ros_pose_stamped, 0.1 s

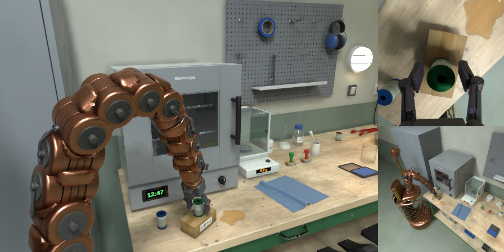R 496 -141 80, 30 -1 -95, -5 -100 0, 59. Camera -223 -458 612, 87 42 -27, 42 -91 -3
pose: {position: {x: 0.4959, y: -0.1406, z: 0.0796}, orientation: {x: 0.988, y: -0.023, z: 0.153, w: 0.003}}
gripper: {position: 0.0588}

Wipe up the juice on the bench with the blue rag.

pose: {position: {x: 0.4960, y: -0.1408, z: 0.0797}, orientation: {x: 0.988, y: -0.023, z: 0.153, w: 0.004}}
gripper: {position: 0.0637}
